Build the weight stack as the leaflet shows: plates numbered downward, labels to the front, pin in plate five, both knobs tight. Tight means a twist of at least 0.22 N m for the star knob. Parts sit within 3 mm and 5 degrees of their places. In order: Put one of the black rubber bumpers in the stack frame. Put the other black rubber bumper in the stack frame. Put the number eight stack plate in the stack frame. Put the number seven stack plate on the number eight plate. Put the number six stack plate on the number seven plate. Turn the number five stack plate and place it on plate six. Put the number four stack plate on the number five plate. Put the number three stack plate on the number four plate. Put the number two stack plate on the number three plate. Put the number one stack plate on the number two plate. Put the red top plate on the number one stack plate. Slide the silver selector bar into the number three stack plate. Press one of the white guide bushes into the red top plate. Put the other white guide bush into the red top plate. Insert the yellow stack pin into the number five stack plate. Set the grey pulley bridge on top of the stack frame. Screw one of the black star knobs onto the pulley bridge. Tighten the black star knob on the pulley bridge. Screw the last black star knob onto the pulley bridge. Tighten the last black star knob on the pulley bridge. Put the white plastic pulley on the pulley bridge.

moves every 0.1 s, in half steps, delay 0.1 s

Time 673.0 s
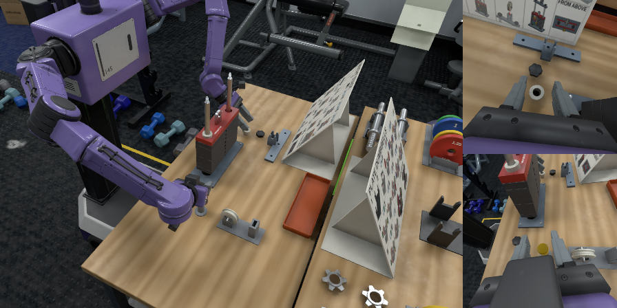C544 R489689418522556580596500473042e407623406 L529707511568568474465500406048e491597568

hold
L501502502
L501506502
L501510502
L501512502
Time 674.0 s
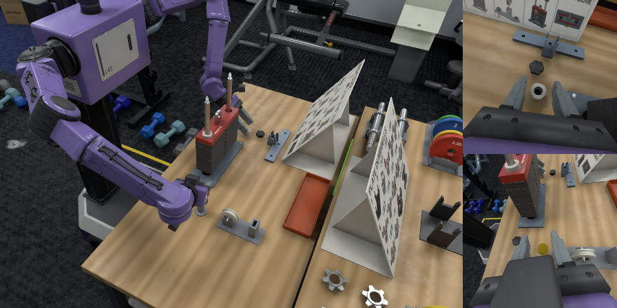C544 R489689418522556580596500473042e407623406 L529711512568568474465500406048e492600567

L500518500
L500512500
L500508500
hold
hold
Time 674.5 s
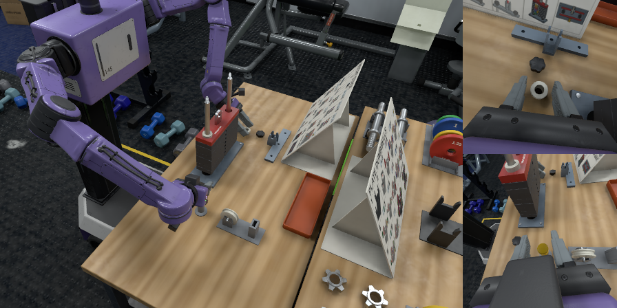C544 R489689418522556580596500473042e407623406 L529714511568568474465500406048e493603566

hold
L500500500500500500460
L500500500500500500460
L500500500500500500460
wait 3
L501494502
L499488503
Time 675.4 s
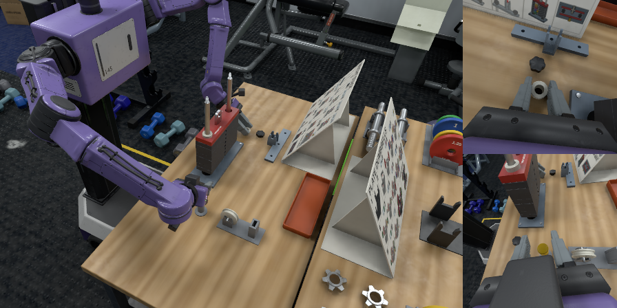C544 R489689418522556580596500473042e407623406 L529714511568568474465500406031e493603566

L499476503
L498466501
L500448500
L499434498
L499418498
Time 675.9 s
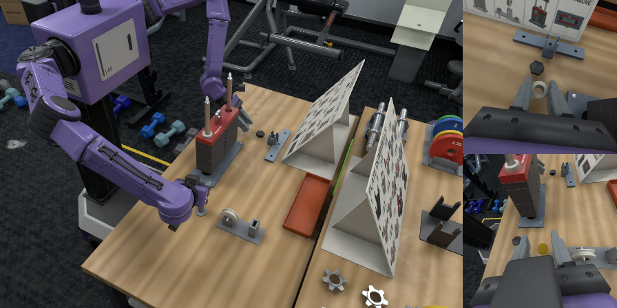C544 R489689418522556580596500473042e407623406 L529707512568568474465500406031e490596568

L496404498e459426528
L495392499
L495384499
L495380499
L494378494
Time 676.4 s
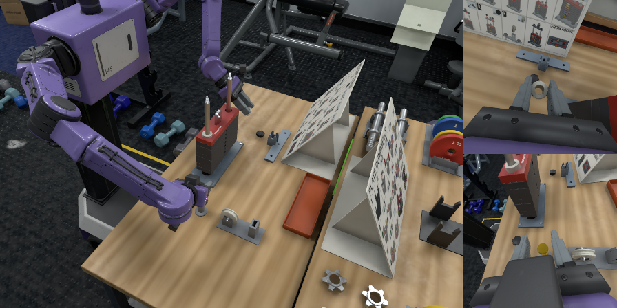C544 R489689418522556580596500473042e407623406 L528684511568568474465500406031e477577575

L491378492e411426526
L487378489500502500500
L483380487500504500500
L481380483e435464548
L478382478500504500500e475490574
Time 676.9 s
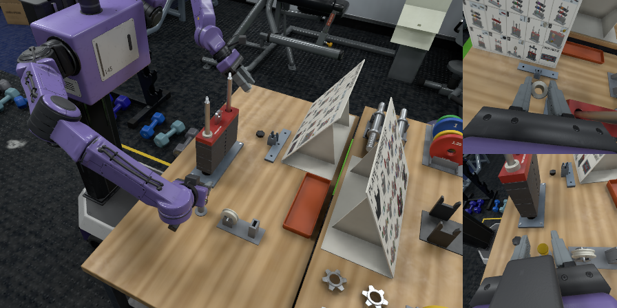C544 R489689418522556580596500473042e407623406 L526660510568568473464500407031e461565579

L474386475500506500500e509512589
R501500502 L472398472500506500500e524522574
L469410465500506500500e528524549
L463432455500506500500e531522519
L459454448500506500500e533518497
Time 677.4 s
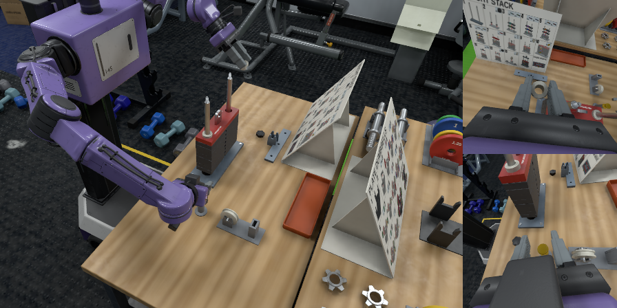C544 R489689418522556580596500473042e407623406 L519634503567568470460500409031e461567595

L460476447e532514479
L466490448500504500500e529512470
L472500456
L479504464
L486506476
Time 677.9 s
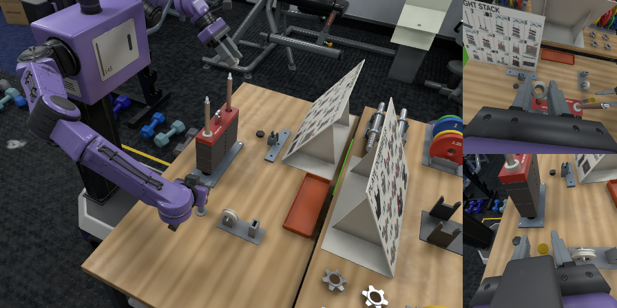C544 R489689418522556580596500473042e407623406 L512630492566568469457500410031e466569590

L491504484
L496502493
hold
hold
L500500500
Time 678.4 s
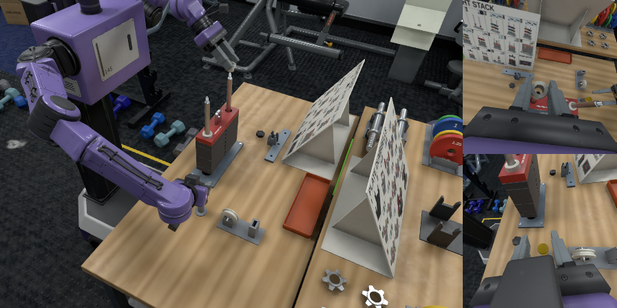C544 R489689418522556580596500473042e407623406 L510631489566568468457500410031e466568587

hold
L499504498
L500506500
L500510500
L500512500
L497514499
L497516499
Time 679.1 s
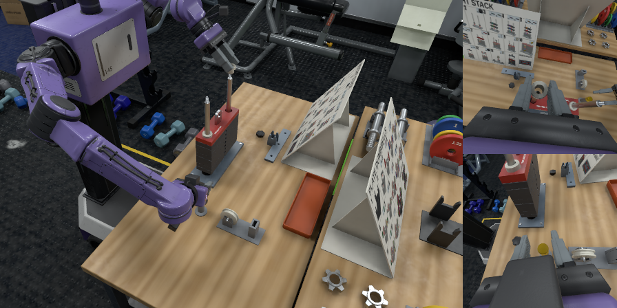C544 R489689418522556580596500473042e407623406 L510633489566568468457500410031e466568586

L498518501
L500518500e510506497
L501516502
L500514500
L500514500
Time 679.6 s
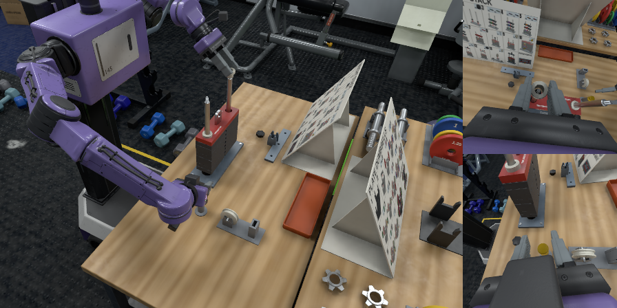C544 R489689418522556580596500473042e407623406 L510636489566568468457500410031e467569585

L500514500
L500512500
L500512500
L500512500
L500512500
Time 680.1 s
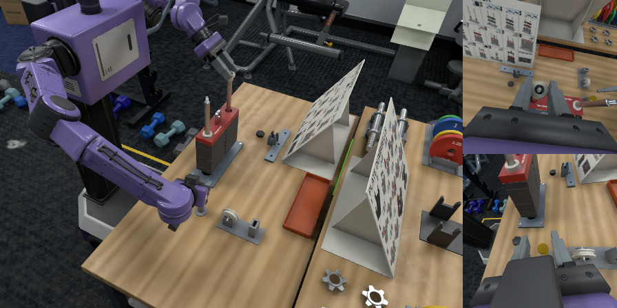C544 R489689418522556580596500473042e407623406 L510639489566568468457500410031e468569584

L500510500
L500510500
hold
L500504500
hold
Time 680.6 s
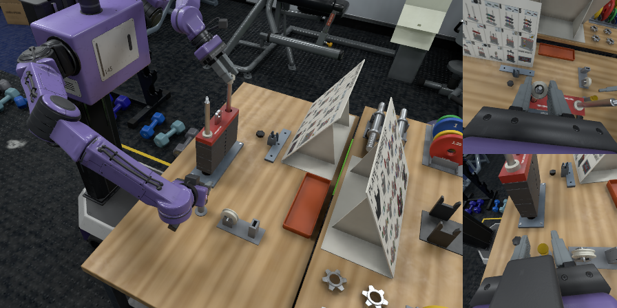C544 R489689418522556580596500473042e407623406 L510642488566568468457500410031e468569583

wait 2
L499506503
L498512501
L500522500
L500530500
L500540500
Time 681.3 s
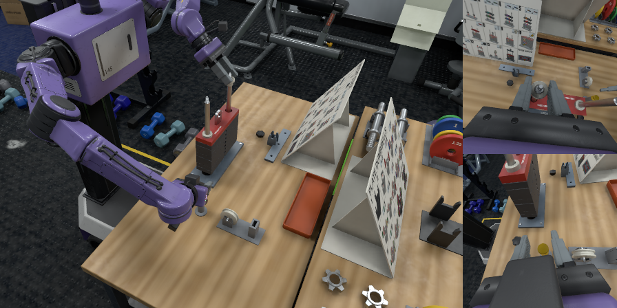C544 R489689418522556580596500473042e407623406 L510645488566568468457500410031e469570581

L498546501e516512484
L500550500
L500550500
L501550502
L498550501
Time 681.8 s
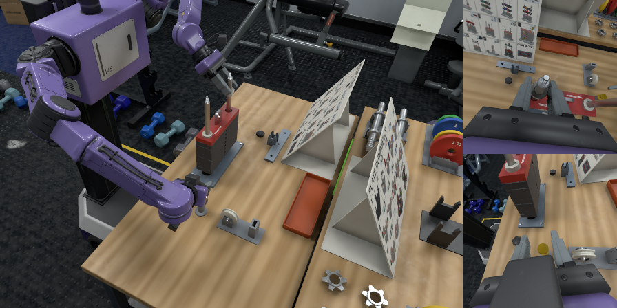C544 R489689418522556580596500473042e407623406 L510655488566568468457500410031e471572577

L498550501
L500548500
L500544500498502501500
L500538500498506501500
L498530501500508500500e521518500
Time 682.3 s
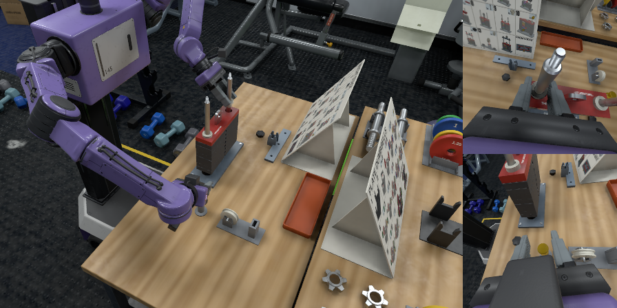C544 R489689418523556580596500473042e407623406 L510665488566568468456499410031e474575572

L498522501500510500500
L500516500500510500500
L500512500
L500510500500500500500
L500508500500492500500
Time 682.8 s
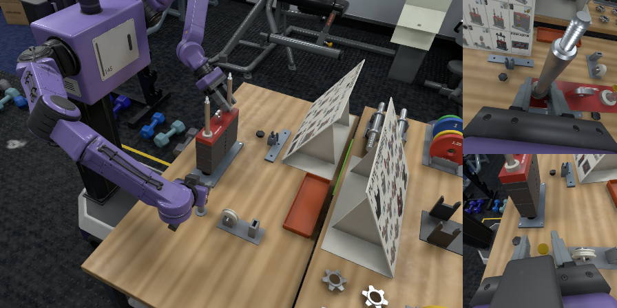C544 R489689418522556580596500473042e407623406 L510670488564568464451499413031e478578572

L498508501500488500500
L500508500500486500500
L500504500500488500500
L500502500500490500500
hold
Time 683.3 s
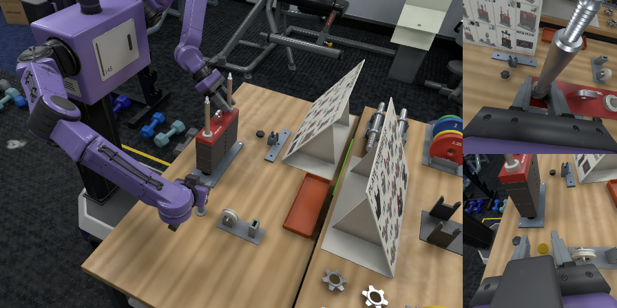C544 R489689418522556580596500473042e407623406 L510671489567568469458500409031e477578568

hold
hold
L500500500500500500517
hold
hold
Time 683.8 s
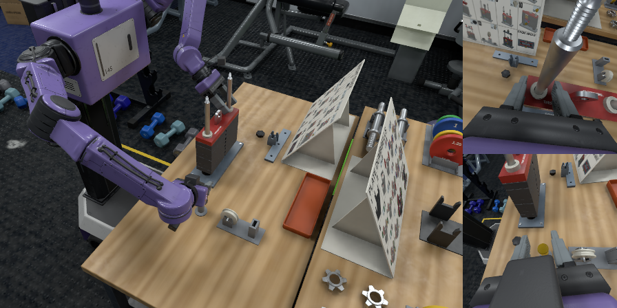C544 R489689418522556580596500473042e407623406 L510671489567568471460500408048e476578567

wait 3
L498494501
L494490501
L487482505
L481476511501500502500
L469474518500500504500
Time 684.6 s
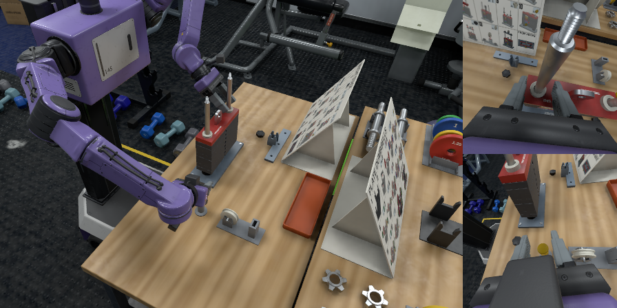C544 R489689418522556580596500473042e407623406 L508669489567568470460500408048e475577568

L458474524500500504500e480478530
L449480531503500505500
L447486537504500507500
L462492547506496510500
L482494557505494513500e497492555
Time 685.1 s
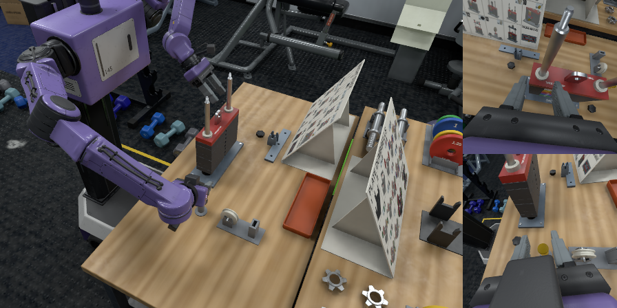C544 R488689418522556580596500473042e407623406 L498664496564572472460499408048e470571576

L509498568506490515500
L533502578505488518500
L550504580507486517500e515522586
L556508574508488518500
L564516560509492520500
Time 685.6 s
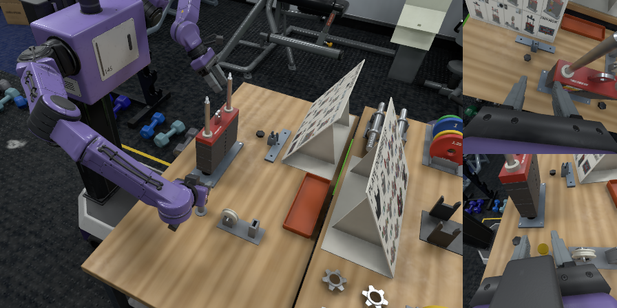C544 R489689418522556580596500473042e407623406 L504665513556580480468499405048e472574593

L573524543509496525500
L584534521510500526500
L591542506511506528500
L595548492512510530500e559562482
L594550488511512531500
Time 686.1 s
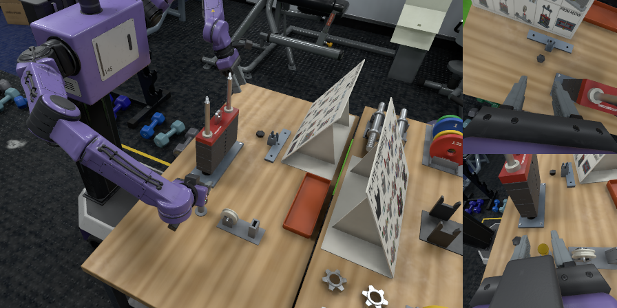C544 R489689418523556580596499473042e407623406 L523672518538592487467500406048e481584598

L589550482510510529500
L583548476510510526500
L571548464511508524500
L564548454510508522503
L557550447509506520500
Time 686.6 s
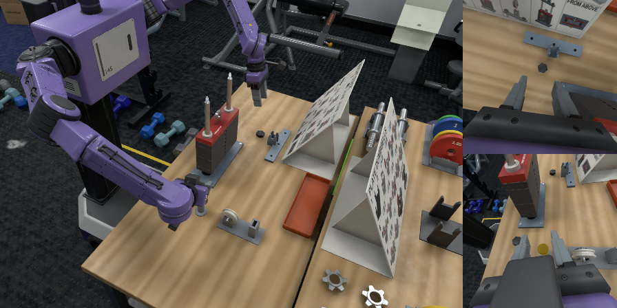C544 R489689418523556579596499473042e407623406 L539683513518598493461500408049e491596588

L552550442508506518495
L548550443507506517500
L542550448507506517500
L534550458505504513500
L523550468503504510500
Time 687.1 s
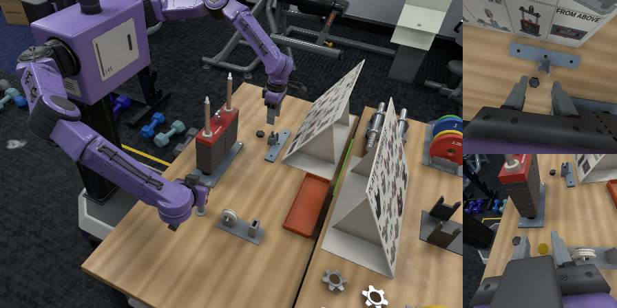C544 R489689418523556580596500473042e407623406 L552695501502600499456500410046e496617562

L513546479
L505540488
L501530495
L499522498
hold
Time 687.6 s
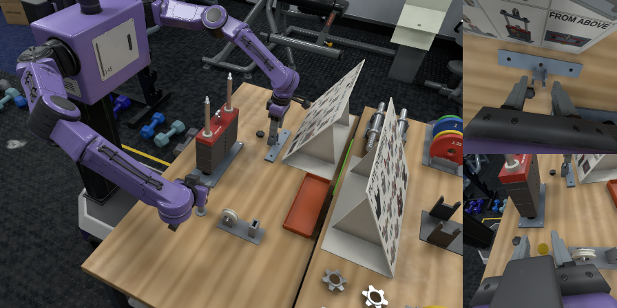C544 R489689418522556580596500473042e407623406 L553704498500600500456499410046e495626555

L500504500
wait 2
R500502500
R500506500
R500510500
R500514500
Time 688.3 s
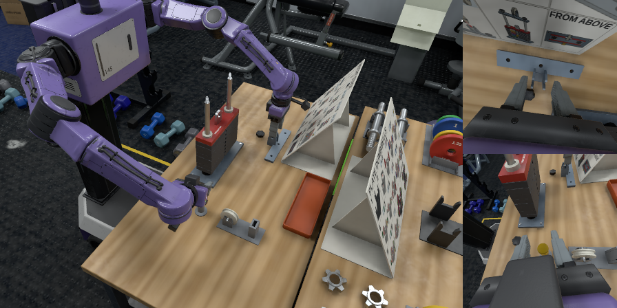C544 R489690418522556580596500473042e407624406 L553704498500600499456499410046e495626555

R500518500
R498524501
R498526501
R500528500
R500528500
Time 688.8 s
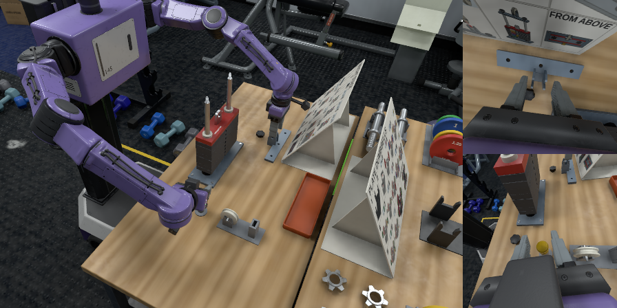C544 R488695418522556580596500473042e408627407 L553704498500600499456499410046e495626555

R500528500
R500526500
R500522500
R500518500
R500512500
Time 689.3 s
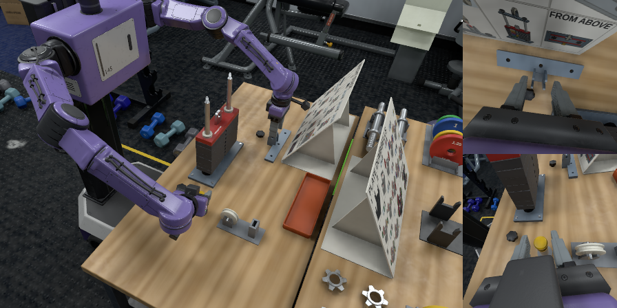C544 R488700418522556580596500473042e410630408 L553704498500600499456499410046e495626555

hold
hold
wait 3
R497500499
hold
hold
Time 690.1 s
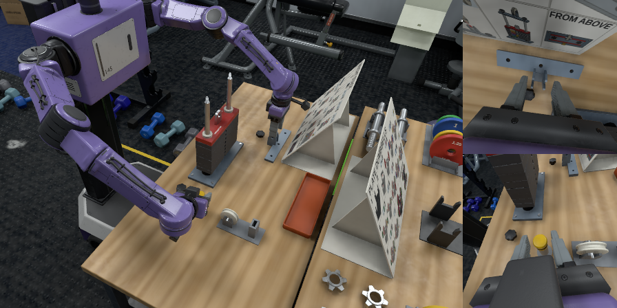C544 R488702418522556580596500473042e410631408 L553704498500600499456499410046e495626555

hold
R500498500500500500460
R500500500500500500460
R500500500500500500462
hold
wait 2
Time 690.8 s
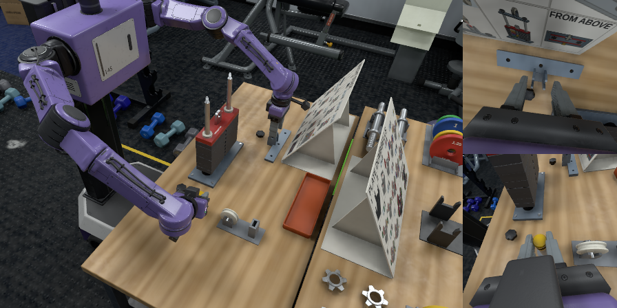C544 R488701418523556580596500473024e410631408 L553704498500600499456499410046e495626555

R500496500
R500488500
R500478500
R500468500
R501460502
R500454500
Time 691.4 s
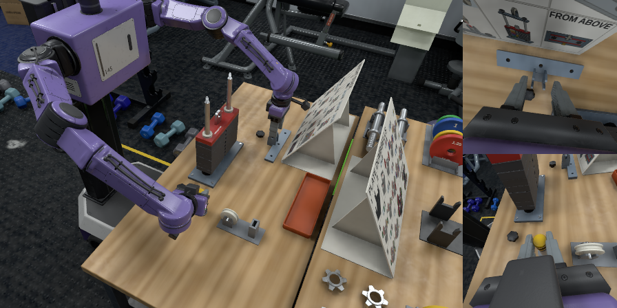C544 R488697418523556579596500473024e409628407 L553704498500600499456499410046e495626555

R498450501
R498450501
R497454502497498499500
R495460503493494500500
R490472503487490498500
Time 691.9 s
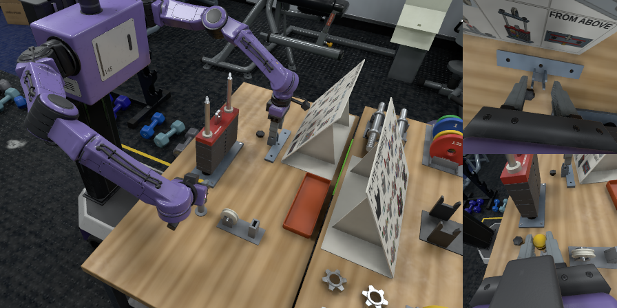C544 R488686418522558579597499474024e405621406 L553704498500600499456499410046e495626555

R487482505480486498500
R482492505475482496500
R479498507470478496500
R478502506467474498500
R479502507467474498500
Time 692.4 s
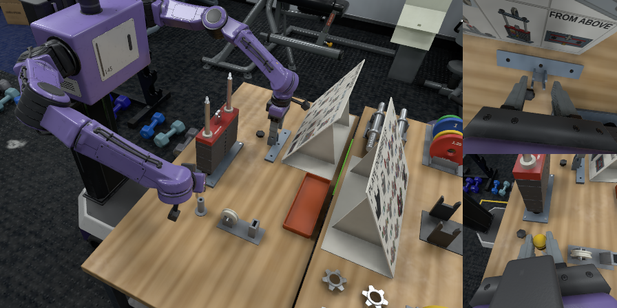C544 R484684419513571569599493489024e403613406 L553704498500600500456499410046e495626555

R480502505466474497500
R480502505466476497500
R479502503466476497500
R478502506466476497500
R478502506466474497500
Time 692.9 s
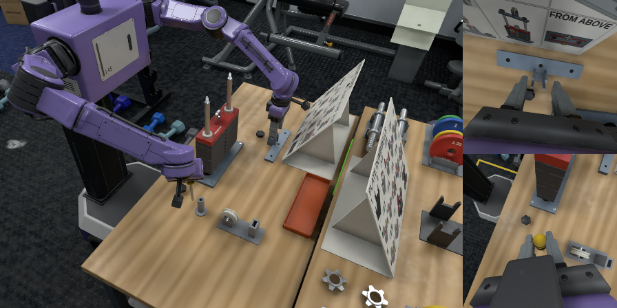C544 R479685420504587549599490510024e402604408 L553704498500600500456499410046e495626555

R480500505466474497500
R480500502466476497500
R480500502466476497500
R481500504466476497500
R481500504467474498500
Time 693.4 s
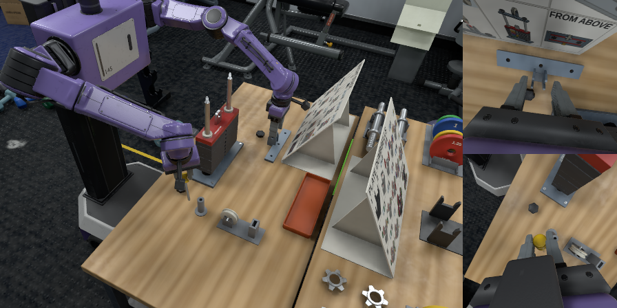C544 R475685421500597525594492532024e400595412 L553704498500600500456499410046e495626555

R481500506468474497500
R480500509468474496500
R478502517471474494500
R475504528474472492500
R470510540478468490500
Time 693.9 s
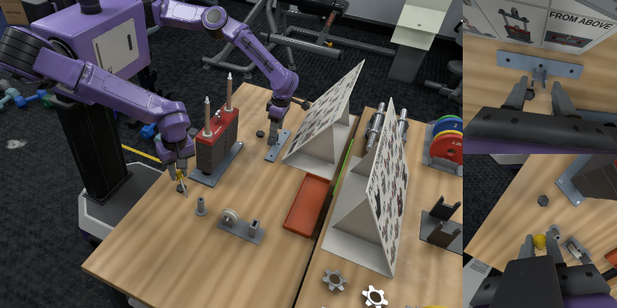C544 R471686423501600503587498550024e399588416 L553704498500600500456499410046e495626555

R469512550481464488500
R466514558486464487500
R466514561488464486500e485478513
R464516562488464486500
R464516562488462486500
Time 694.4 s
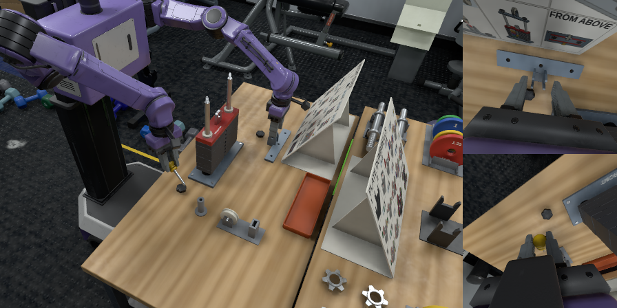C544 R464689434511599492570498571024e396582420 L553704498500600499456499410046e495626555

R465516564488464486500
R468514564488464486500e510474533
R475514569488470486500
R484516573488474486500e537482545
R501518578489484485500
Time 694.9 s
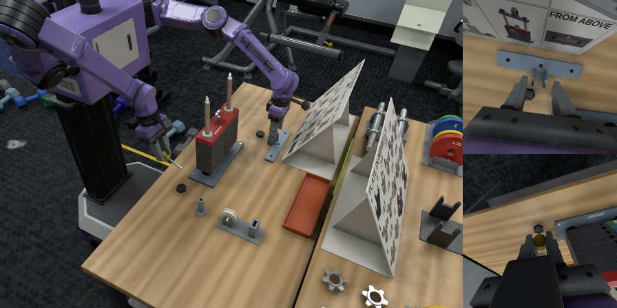C544 R457692449525596486549500587024e397576427 L553704498500600500456499410046e495626555

R513518583491490484500
R523518584493496483500
R527518584493498483500e575516559
R531516579493498483500
R531514570494500485500
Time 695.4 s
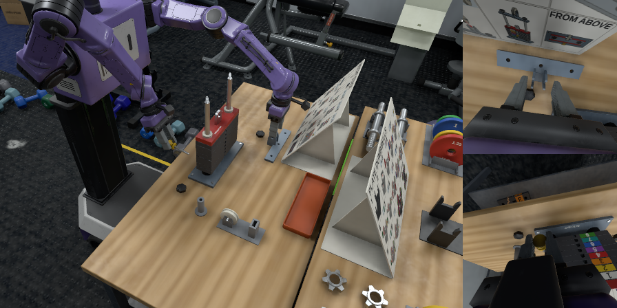C544 R461697469538590481543501590024e414576443 L553704498500600499456499410046e495626555

R532512560495500487500
R533510550495500487500
R535508545495498487500
R534508543496500489500e533520541
R532506539497500490500
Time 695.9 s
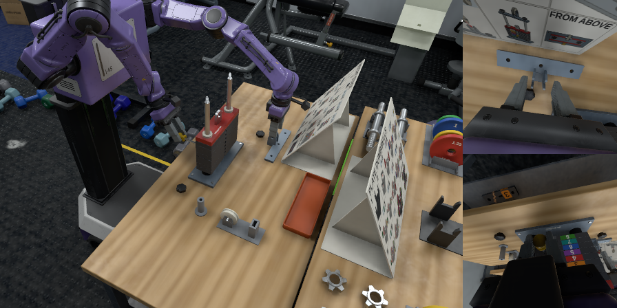C544 R468699480547585477543501590024e424580455 L553704498500600499456499410046e495626555

R527506535497500490500
R519504526
R513502515497500495500
R507500508
hold
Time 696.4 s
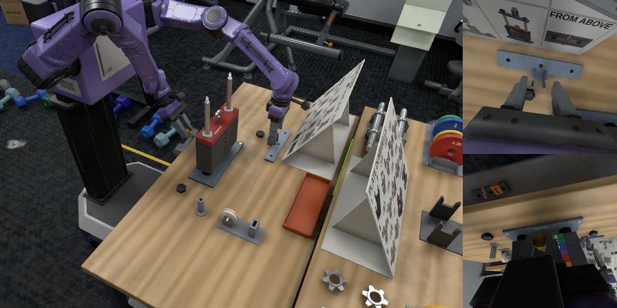C544 R473700486551582475543501590024e428583461 L553704498500600499456499410046e495626555

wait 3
R502498499
R502498496
R504498495
R504498495
R507496496
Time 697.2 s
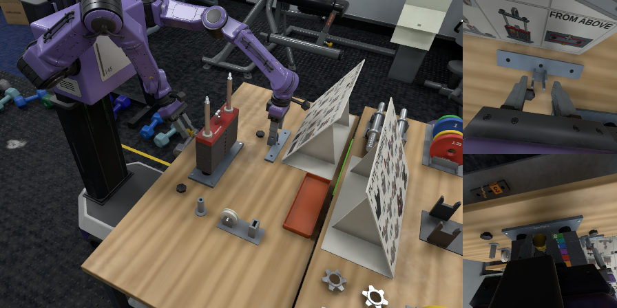C544 R473700485551582475543501590024e428583461 L553704498500600499456499410046e495626555

R509498495
R510498494
R512500493
R512500493
R512500493
